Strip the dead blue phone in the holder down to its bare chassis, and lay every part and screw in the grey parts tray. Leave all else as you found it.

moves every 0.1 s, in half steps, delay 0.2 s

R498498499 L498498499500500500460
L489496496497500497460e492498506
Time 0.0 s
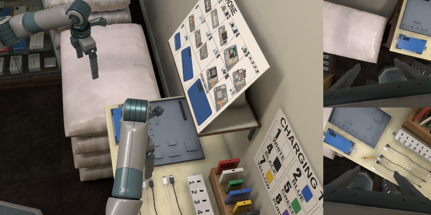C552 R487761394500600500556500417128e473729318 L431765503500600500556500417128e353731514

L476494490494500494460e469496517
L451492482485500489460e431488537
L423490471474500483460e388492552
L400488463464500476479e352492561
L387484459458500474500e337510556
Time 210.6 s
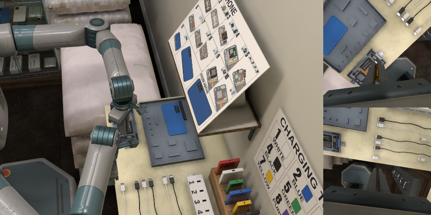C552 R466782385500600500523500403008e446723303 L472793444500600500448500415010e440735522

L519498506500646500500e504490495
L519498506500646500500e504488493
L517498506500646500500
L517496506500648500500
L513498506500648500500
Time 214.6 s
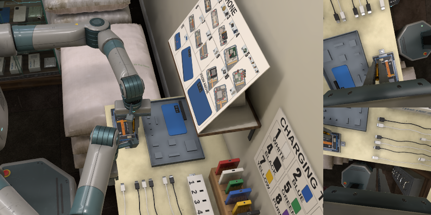C552 R466782385500600500523500403008e446723303 L481795446501600500402501479010e440733521

L497502501500344500500e499514496
L497502501500344500500
L497502503500346500500
L497502503498346499500e498516499
L497502503497346501500
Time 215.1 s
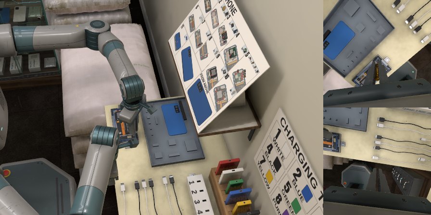C552 R466782385500600500523500403008e446723303 L481795446501600500470501405010e440736520

L495502503497344501500
L496502501499344502500e499516496
L496502501500344500500
L496502501500344500500
L496502501500344500500
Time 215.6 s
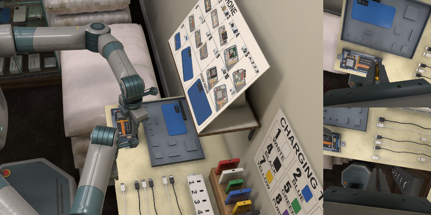C552 R466782385500600500523500403008e446723303 L481795446500600500567500426010e440739520

L496502501498352499500
L497502501498392499500
L497502501498436499500
Le501500498
hold
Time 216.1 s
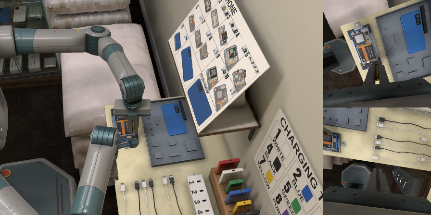C552 R466782385500600500523500403008e446723303 L481795446500600500600499509010e440742519

hold
hold
L497498501500500500500
L497494501500508500500
L497494501500546500500
L497494501500592500500
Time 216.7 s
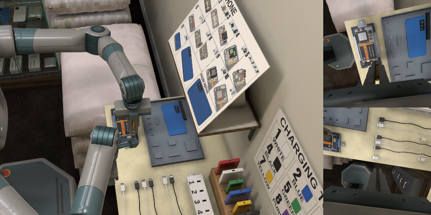C552 R466782385500600500523500403008e446723303 L481795446500600500599500517010e440742520

L497496501500626500500
L497496501500644500500
L497498501500650500500e501484503
L498498499500652500500
L498498499500652500500
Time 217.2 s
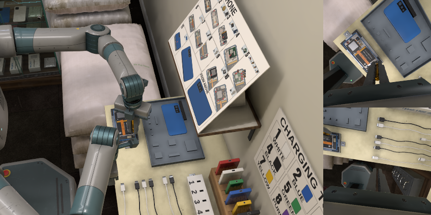C552 R466782385500600500523500403008e446723303 L481794446500600500592500461010e440740520

L498498499500652500500
L498498499500652500500e503482497
L497498501500652500500
L497498501500654500500
L497498501500654500500
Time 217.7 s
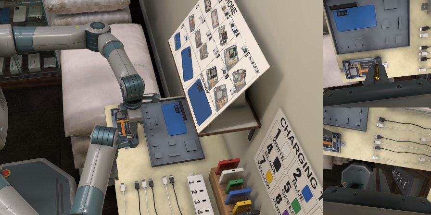C552 R466782385500600500523500403008e446723303 L481794446500600500514500401010e440737520

L497498501500654500500
L497498501501652498500
L496498501501652498500e503486499
L496498501501654498500
L496498501500654500500
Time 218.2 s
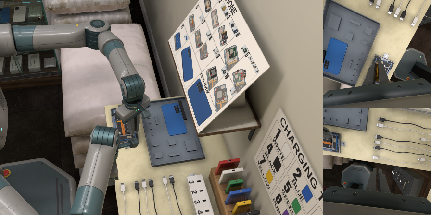C552 R466782385500600500523500403008e446723303 L481795446500600500422500438010e440735520

L497498501500654500500
L497498501500652500500
L497498501500652500500e501488498
L497498501500654500500
L497498503500654500500
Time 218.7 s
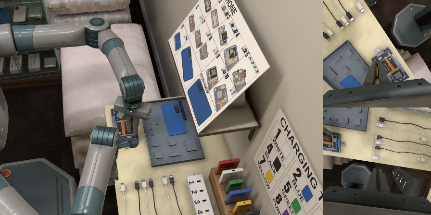C552 R466782385500600500523500403008e446724303 L481795446500600500407500536010e440733521

L497500503500654500500
L497498503498654499500
L497498501498654499500
L497498501500652500500e500494500
L497498501500652500500
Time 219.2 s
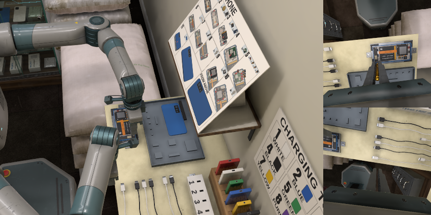C552 R466782385500600500523500403008e446723303 L480795446500600500484500599010e440731521

L497498501500646500500
L497500501500608500500
L499504502500556500500
L499504502500480500500
L497502501500418500500e501502496
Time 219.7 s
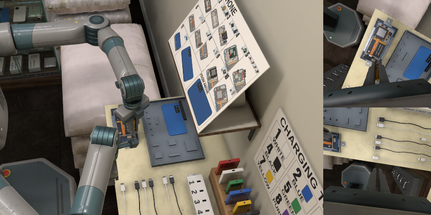C552 R466782385500600500523500403008e446723303 L480795446500600500573500568010e440731521

L497502501500374500500
L497502501500356500500
L497502501500348500500
L497502501500344500500
L497502501500344500500e502506494
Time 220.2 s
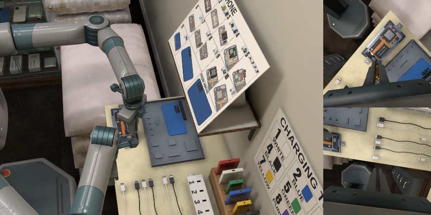C552 R466782385500600500523500403008e446723303 L481795446500600500537500593010e440731521

L497502501500344500500
L497502501500344500500
L497502501500344500500
L497502501500344500500
L498502499499342502500e502508492
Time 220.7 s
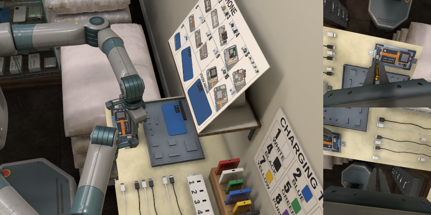C552 R466782385500600500523500403008e446723303 L481795446500600500439500579010e440732521

L498502499499342502500
L498502499499344502500
L497502501500344500500
L497502501500344500500
L497502501498344499500
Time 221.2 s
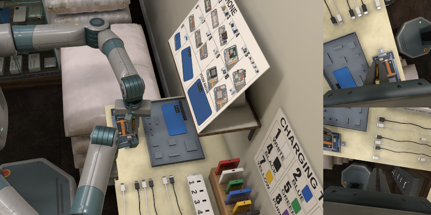C552 R466782385500600500523500403008e446723303 L481795446500600500400500497010e440734520

L498502499498344499500
L497502501498344499500e499518496
L497502501498344499500
L497502501498342499500
L497502501498342499500e499516497
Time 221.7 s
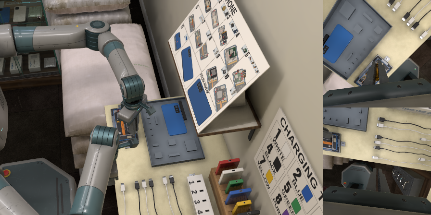C552 R466782385500600500523500403008e446723303 L481795446500600500462500408010e440737520

L497502501497344501500
L497502501497344501500
L496502501500344500500
L496502501500344500500e500516494
L496502501500344500500
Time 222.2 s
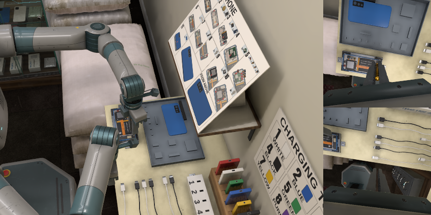C552 R466782385500600500523500403008e446723303 L481795446500600500561500420010e440739520

L496502501498350499500
L496502501498390499500
L498502499498434499500
L498502499
L498502499500488500500
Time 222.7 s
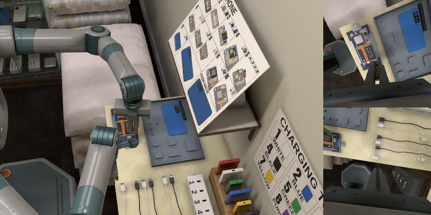C552 R466782385500600500523500403008e446723303 L481795446500600500600500507010e440742519

hold
hold
L497498501
L497496501500506500500
L498494499500546500500
